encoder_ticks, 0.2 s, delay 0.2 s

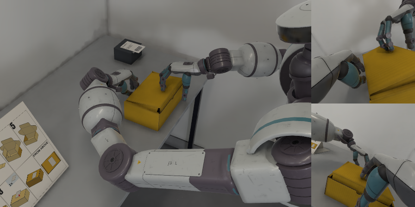R joints 12 65 -5 135 28 -45 55, 584 -293 934, 33 26 -91, 94 3 34, 80, tips 15 -19 149, 30 79 155, 6 82 154. L joints 83 7 -65 62 -76 59 131, 744 -254 880, -22 -34 -91, -9 94 -33, 15, tips 20 -54 150, 30 -89 155, 6 -90 155. Torso joints 471. Base. Camera 156 753 1810, 32 -69 -65, -89 -45 4
2184,2787,1996,3581,2363,1541,2673,80,15,-19,149,30,79,155,6,82,154,2998,2125,1309,2750,1182,2720,3543,15,20,-54,150,30,-89,155,6,-90,155,471,0,0,2048

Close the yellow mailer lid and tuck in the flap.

2173,2776,1993,3577,2350,1547,2670,83,15,-20,149,29,79,155,5,89,154,2998,2125,1309,2749,1182,2720,3542,15,20,-54,150,29,-90,155,6,-89,155,471,0,0,2048
